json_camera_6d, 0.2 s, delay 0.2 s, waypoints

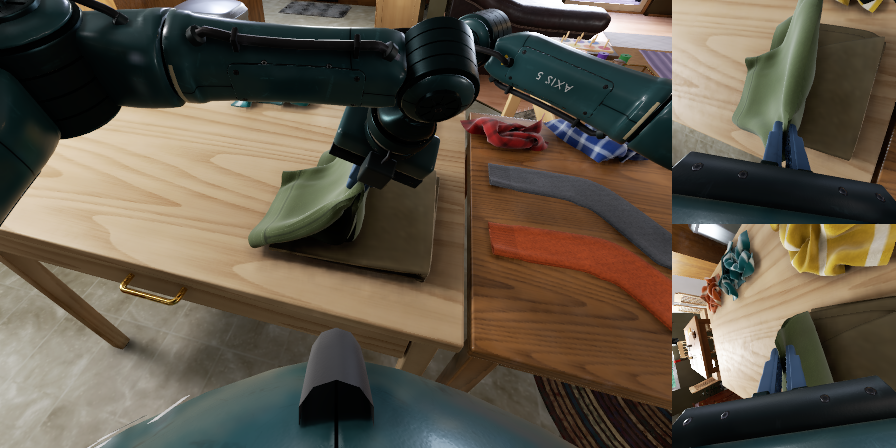R 73 -202 583, -51 15 84, 76 54 37, 8. L 32 -59 454, -23 30 92, 93 35 12, 6. Base. Head 0 48. Camera 1260, 0 -67 -74
{"right": {"position": [0.073, -0.202, 0.583], "rotation": [0.398, -0.832, 0.387, 0.760, 0.535, 0.369], "gripper": 0.008}, "left": {"position": [0.032, -0.059, 0.454], "rotation": [0.291, -0.885, 0.363, 0.928, 0.354, 0.118], "gripper": 0.006}, "base": [0.000, 0.000, 0.000], "head": [0.001, 0.837]}

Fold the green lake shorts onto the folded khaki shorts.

{"right": {"position": [0.081, -0.194, 0.589], "rotation": [0.399, -0.831, 0.389, 0.755, 0.538, 0.374], "gripper": 0.006}, "left": {"position": [0.041, -0.051, 0.460], "rotation": [0.294, -0.884, 0.364, 0.925, 0.359, 0.125], "gripper": 0.001}, "base": [0.000, 0.000, 0.000], "head": [0.002, 0.837]}
